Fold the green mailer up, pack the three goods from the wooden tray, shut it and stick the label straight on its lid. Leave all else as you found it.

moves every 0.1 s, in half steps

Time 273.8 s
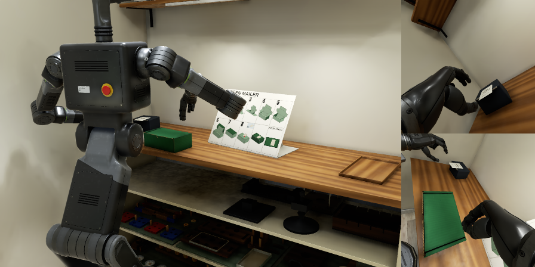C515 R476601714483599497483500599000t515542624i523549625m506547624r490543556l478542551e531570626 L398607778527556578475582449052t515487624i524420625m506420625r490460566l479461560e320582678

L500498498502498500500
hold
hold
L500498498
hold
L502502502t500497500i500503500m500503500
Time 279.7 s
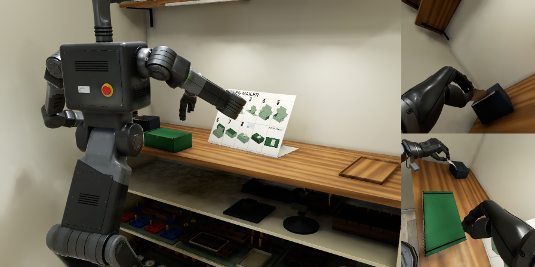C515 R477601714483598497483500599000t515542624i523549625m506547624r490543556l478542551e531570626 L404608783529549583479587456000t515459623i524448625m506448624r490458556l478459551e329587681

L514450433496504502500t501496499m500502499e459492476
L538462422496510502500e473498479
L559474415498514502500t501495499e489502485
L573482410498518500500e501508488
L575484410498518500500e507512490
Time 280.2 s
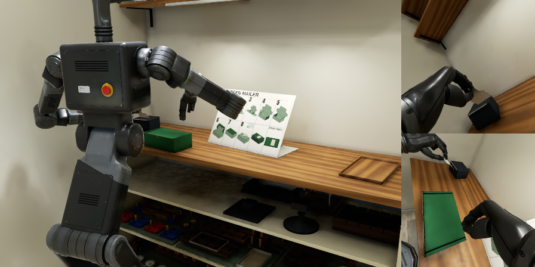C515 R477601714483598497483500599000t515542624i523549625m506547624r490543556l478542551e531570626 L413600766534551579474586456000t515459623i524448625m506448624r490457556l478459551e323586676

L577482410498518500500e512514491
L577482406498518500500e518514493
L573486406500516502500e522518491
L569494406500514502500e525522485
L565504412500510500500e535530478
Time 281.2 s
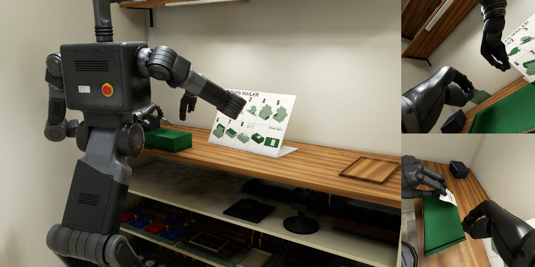C515 R477601714483598497483500599000t515542624i523549625m506547624r490543556l478542551e531570626 L449601721547552571466585460000t515459624i524448625m506448624r490457556l478459551e339600665

L534514456
L513504481
hold
hold
hold
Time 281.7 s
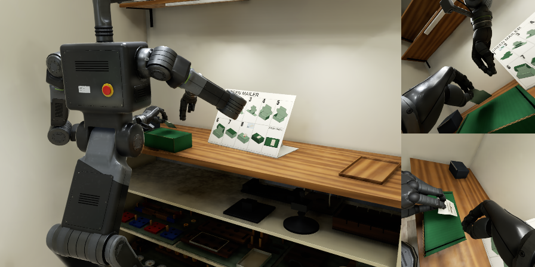C515 R477601714483598497483500599000t515542624i523549625m506547624r490543556l478542551e531570626 L453603715547552572466585460000t515459624i524448625m506448624r490457556l478459551e343602661

hold
hold
L498500502
hold
hold
hold
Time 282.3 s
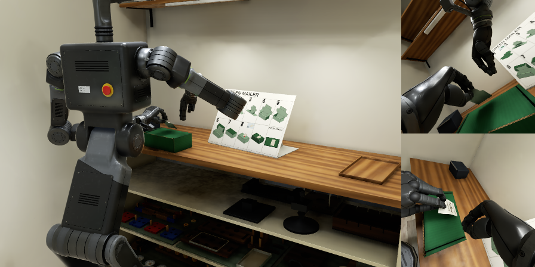C515 R477601714483598497483500599000t515542624i523549625m506547624r490543556l478542551e531570626 L453603715547552572466585460000t515459624i524448625m506448624r490457556l478459551e343602662

R484504507 L502506496
R471510514 L504514492
R463514520 L504520492
R465514520 L500520496
R465514520 L496520494t500494498m500502499
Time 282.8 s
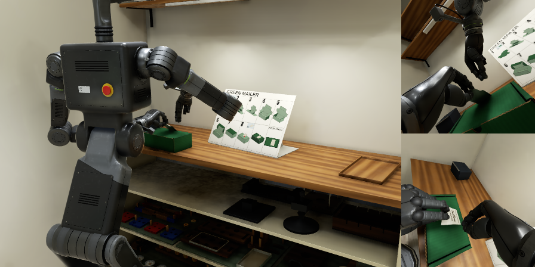C515 R470604717483598497483500599000t515542624i523549625m506547624r490543556l478542551e527573631 L454608714547552572466585460000t515459624i524448625m506448624r490457556l478459551e344603660

R467514520 L493518490
R469516520 L491518488
R471520518 L491520490
R471524518 L491520490
R471526516 L493520490
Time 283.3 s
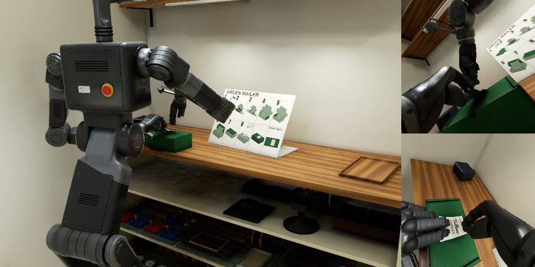C515 R463609722483598497483500599000t515542624i523549625m506547624r490543556l478542551e520576636 L452612712547552572467585460000t515459624i524448625m506447624r490457556l478459551e343603658

R479532511 L496512492
R488534503
R496530500
R498524500
R498520500
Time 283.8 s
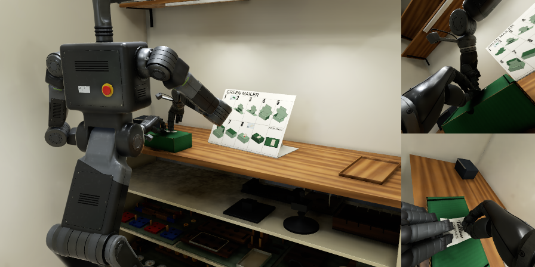C515 R460617724483598497483500599000t515542624i523549625m506547624r490543556l478542551e517579637 L452614711547552572466585460000t515459624i524448625m506447624r490457556l478459551e342603658

R498516498
R500514496
hold
hold
Lt501497499i499503499m500501500
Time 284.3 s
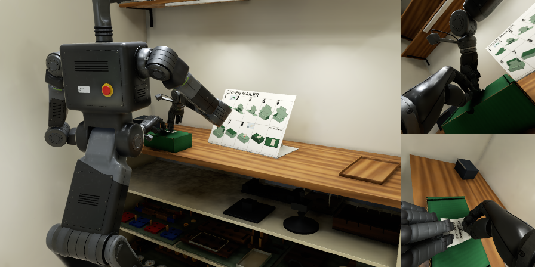C515 R460617724483599498483499599000t515542624i523549625m506546623r490543556l478542551e517580636 L452614711547552572466585460000t515459624i524448625m506447624r490457556l478459551e342603658

Lt501500500i500501500m500501500
L498498502t500501500i500499500m500499500
Lt500502500i500498500m500498500
L500498502t500502500i500497500m500497500
Lt499503500i500497500m500496500
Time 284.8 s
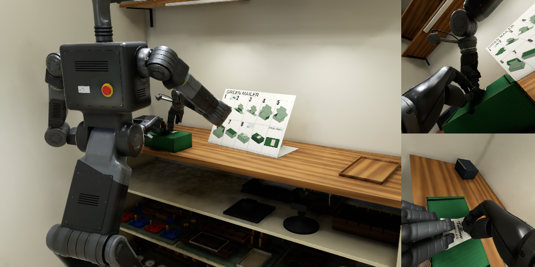C515 R460617724483599498483499599000t515542624i523549625m506546623r490543556l478542551e517580636 L452614711547552572466585460002t515462624i524446625m506445625r490457556l478459551e342603658

Lt499510500i500490500m500491500r500501502l500500502
Lt500513500i500489500m500490500r500502506l500501503
Lt500513500r500501505l501502506
Lt500510500i500496501l500501503
L500500500r500500502
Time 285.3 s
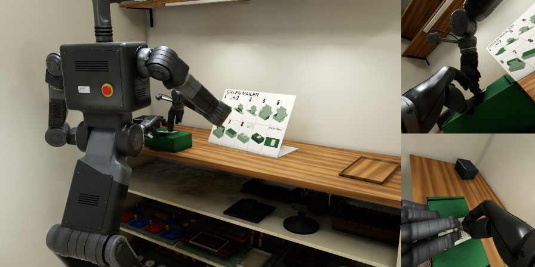C515 R460617724483599498483499599000t515542624i523549625m506546623r490543556l478542551e517580636 L452614711547552572467586460028t515477624i524434625m506434625r490459562l478460556e342603658

Lr500500502l500500502
Lt499501500
Lt499500501r500500502
Lt499499501r500500502l501500502
L498500498t500498501
L494500492t500498500r500501501
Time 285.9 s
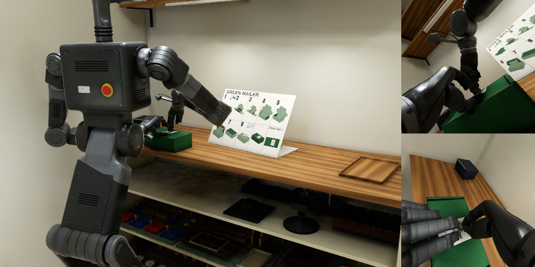C515 R460617724483599498483499599000t515542624i523549625m506546623r490543556l478542551e517580636 L452614711547552572467586460028t515477625i524434626m506434625r490459565l478460558e342603658

L489498487t500497500r500501501
L487498481
L483498475
L479496473t499499500
L474494469t499499499
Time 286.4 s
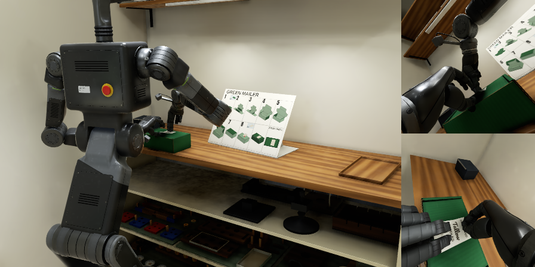C515 R460617724483598498483499599000t516542624i523549625m506546623r490543556l478542551e517580636 L449614707547551572467586461024t515474625i524434626m506434625r490460566l479460559e339603655

L472492469
L479494477
hold
L498500498
Le498498508
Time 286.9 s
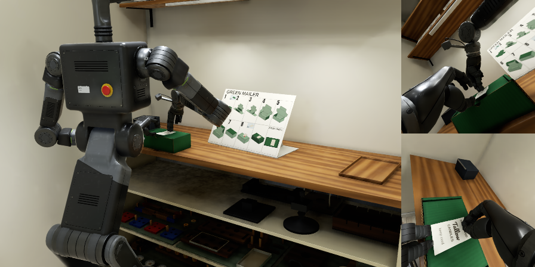C515 R460617724483598498483499599000t516542624i523549625m506546623r490543556l478542551e517580636 L444613702547552572467586460023t515473624i524434626m506434625r490460566l479460559e334601653

hold
hold
R502498498498496500500 L467470516496500502500
R498484494498492500500 L434444534494500504500
R481482475 L423442556490502507500
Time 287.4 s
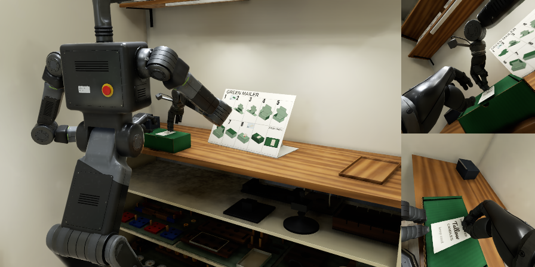C515 R460617723483598497482500598000t515542624i523549625m506547623r490543556l478542551e517579637 L440609704546553571466585459023t515473624i524434626m506434625r490460566l479460559e328598655

R464490458 L430458576488504509500
R470508462 L441474591488504507500e441438565
R485518481 L449484593488504507500
R498520496 L467492562492502504500
R502514500 L487496527
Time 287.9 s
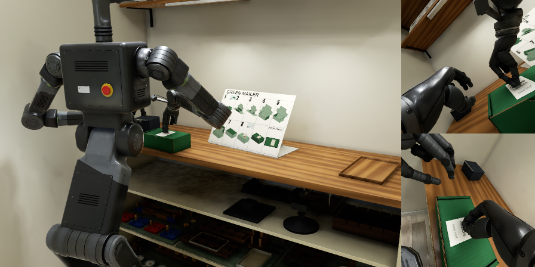C515 R454617717483598497480500598000t515542624i523549625m506546623r490543556l478542551e517582634 L423602724545563563459578452023t515473624i524434626m506434625r490460566l479460559e314584668

R504494496e506492504 L500498502
R500482492
R479480473
R461488454
R468506460
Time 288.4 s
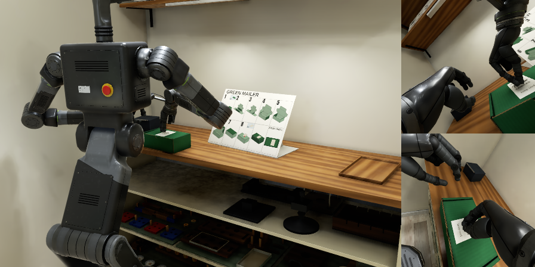C515 R451615712483598496480500598000t515543624i523549625m506547624r490543556l478542551e517582633 L423602725545563563459578452023t515473624i524434626m506434625r490460566l479460559e314584668

R487518481
R498520496
R500514500
R502508500
hold
hold
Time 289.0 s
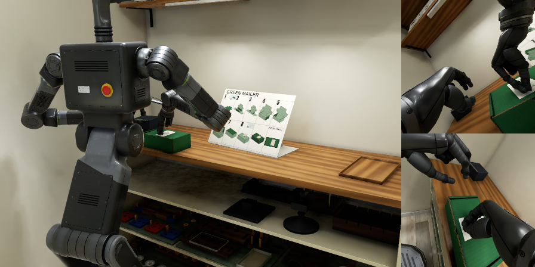C515 R449618710483598497480500598000t515543624i523549625m506546623r490543556l478542551e516584631 L423602725545563564459578452023t515473624i524434626m506434625r490460566l479460559e314584668

hold
hold
L502500500
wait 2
R508480496
R518454491500502500500
R539432478504508500500
R558430461506514500500
